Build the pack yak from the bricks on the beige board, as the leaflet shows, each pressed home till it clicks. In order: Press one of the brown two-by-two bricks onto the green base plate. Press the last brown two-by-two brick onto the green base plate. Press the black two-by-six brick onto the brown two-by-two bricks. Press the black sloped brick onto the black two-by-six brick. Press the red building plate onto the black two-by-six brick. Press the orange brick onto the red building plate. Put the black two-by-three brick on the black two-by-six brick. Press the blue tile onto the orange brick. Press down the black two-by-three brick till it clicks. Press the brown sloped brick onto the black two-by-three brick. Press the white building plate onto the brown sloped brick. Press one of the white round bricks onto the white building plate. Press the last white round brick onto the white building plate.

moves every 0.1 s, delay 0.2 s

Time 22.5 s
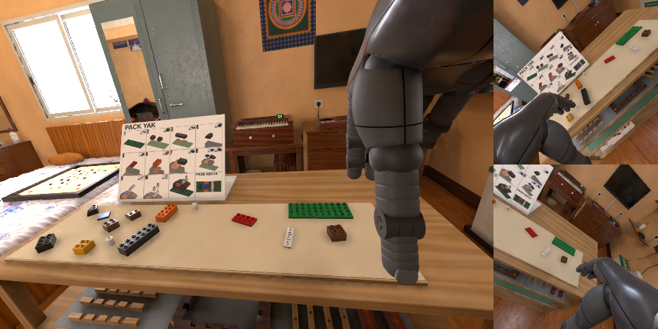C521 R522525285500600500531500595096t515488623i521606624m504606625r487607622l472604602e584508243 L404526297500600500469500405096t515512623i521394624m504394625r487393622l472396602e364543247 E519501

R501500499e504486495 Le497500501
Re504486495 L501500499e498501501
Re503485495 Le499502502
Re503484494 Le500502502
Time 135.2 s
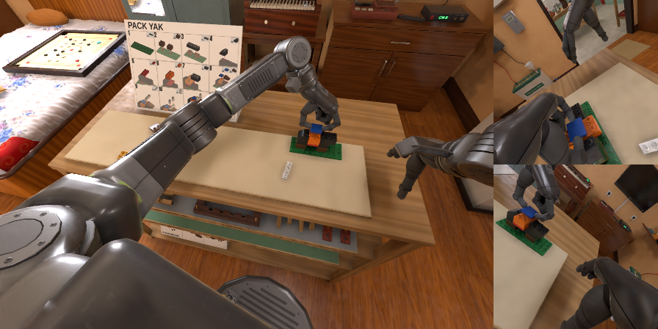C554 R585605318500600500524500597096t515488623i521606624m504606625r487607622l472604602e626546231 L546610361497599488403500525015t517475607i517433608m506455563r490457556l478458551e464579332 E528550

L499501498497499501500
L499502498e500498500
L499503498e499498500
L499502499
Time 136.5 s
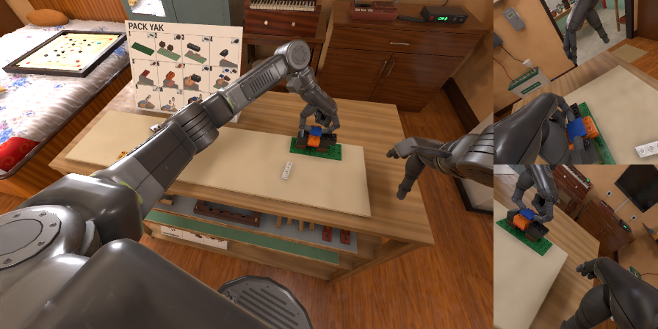C554 R585606319500600500524500597096t515488623i521606624m504606625r487607622l472604602e627546231 L546612360495598483403499523015t517475607i517432608m506455563r490457556l478458551e465579332 E528550

L498501499500499500500
L499503499
L499503500
hold
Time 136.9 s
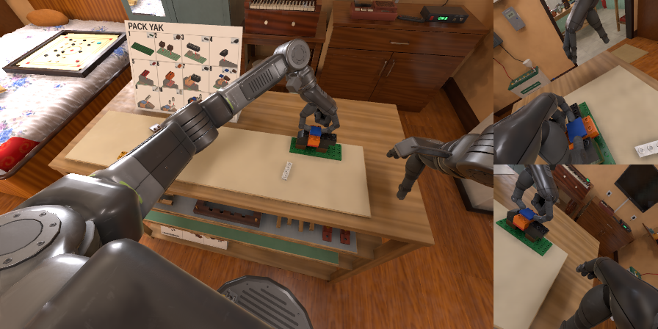C554 R585605319500600500524500597096t515488623i521606624m504606625r487607622l472604602e626546231 L546612360495598483403499523015t517475607i517432608m506455563r490457556l478458551e465579332 E528550

hold
L499500500
L499497500
hold
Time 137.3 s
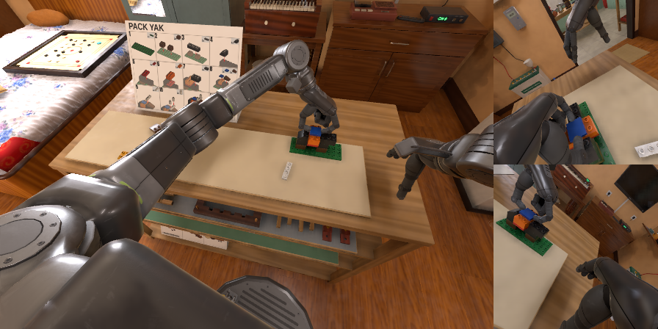C554 R585605319500600500524500597096t515488623i521606624m504606625r487607622l472604602e627546232 L546612360496598483403500523016t517475606i517432607m506455563r490457556l478458551e465579332 E528550

L500497500
L500499500
L500500499
L499502499
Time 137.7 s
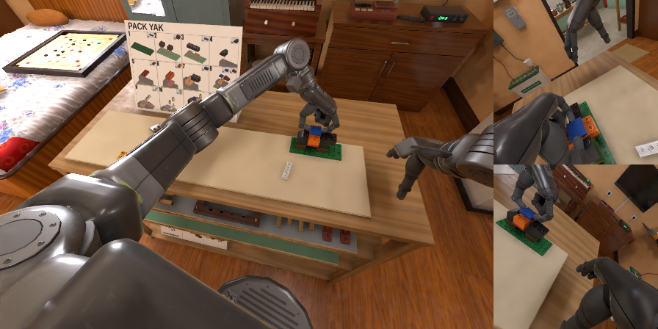C554 R585605319500600500524500597096t515488623i521606624m504606625r487607622l472604602e626546231 L546611360495598482403499523015t517475607i517432608m506455563r490457556l478458551e465579332 E528550

L499502499
hold
L499501499
hold
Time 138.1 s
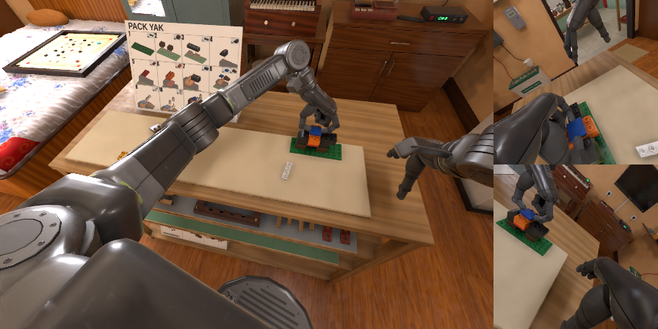C554 R585605319500600500524500597096t515488623i521606624m504606625r487607622l472604602e627546231 L546612360495598483403499523015t517475607i517432608m506455563r490457556l478458551e465579332 E528550

hold
L499500499t500496499i501504499
Lt500500501i500501500
L499499499t500501500i500499500
Lt500502500i500498500
Lt500503500i500497500
Lt499504500i499497500
Li499496500m500501502r500501502l500501501
L499499499501500499500t500502500m500501506l501502503
L499497499504500499500r500502506l501502506
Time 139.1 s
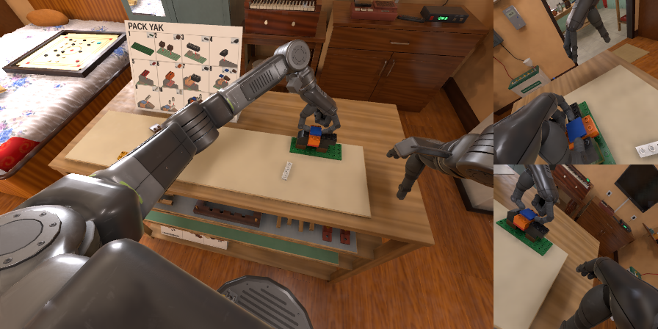C554 R585605319500600500524500597096t515488623i521606624m504606625r487607622l472604602e626546231 L546612360495598482403499523020t516478607i517429608m506455563r490457556l478458551e465579332 E528550

L498496499507500498500m500500506r500501504l500501503
L498495499508500498500m500500505l500500502
L498495499508500498500m500500504r500500502l500500502
L498495499508501498500m500500503
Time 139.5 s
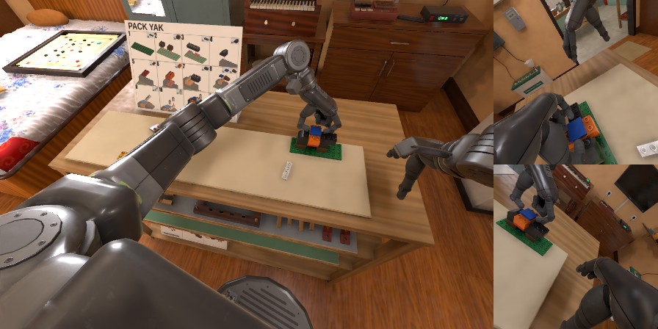C554 R585605319500600500524500597096t515488623i521606624m504606625r487607622l472604602e626546231 L546611360497599487403500523023t516480607i516427608m506457569r490459561l478460556e463580332 E528550

L498495499508500498500t500497500i500503500r500501504l501501504
L498495499505500498500t501491500i501509500
L499495498t501488500i501512500
Li501511500
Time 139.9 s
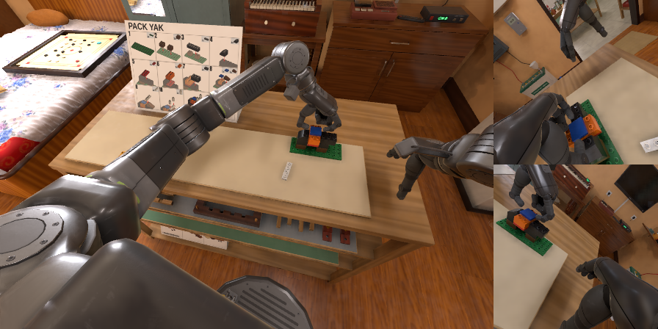C554 R585605319500600500524500597096t515488623i521606624m504606625r487607622l472604602e626546231 L546610361499600498403500523022t516480607i516427608m506457574r490460564l478460558e459581332 E528550

Lt501494500i501505500
Lt500496500i500503500
Lt500506499i501503499l500500499
Lt500504499i500501499
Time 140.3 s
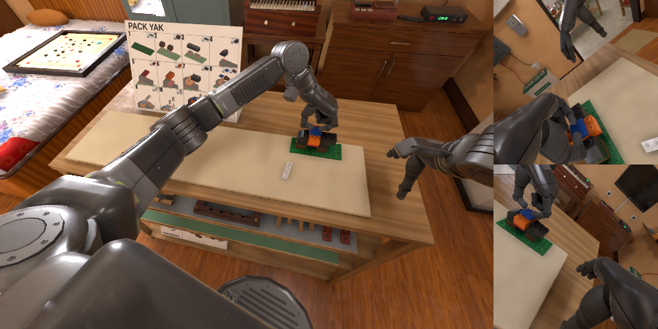C554 R585605319500600500524500597096t515488623i521606624m504606625r487607622l472604602e627546231 L546609360500600500403500523004t518468607i518439608m506457574r490460566l479461560e459581332 E528550

Lt500499500
Lt500497499i500502499
L499500500t500499500i500500501
L499504500t500500499i500500501
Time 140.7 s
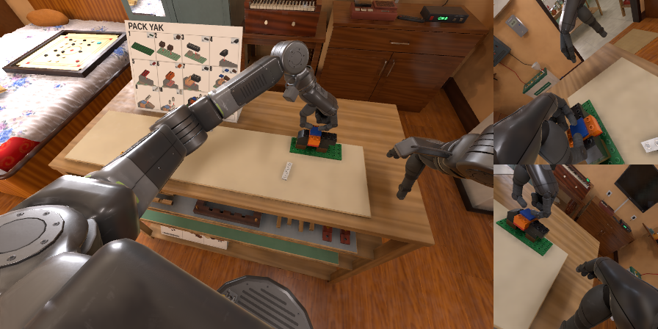C554 R585605319500600500524500597096t515488623i521606624m504606625r487607622l472604602e627546231 L546609360500600500403500523006t518470606i518441607m506457574r490460566l479461559e459581332 E528550

L499510499t500496499i500502499m500500499r500499499
L499513499t500498500i500499500m500500501r500499500l500500501
L498513500t500498500m500500501
L498511500m500500501r500500501
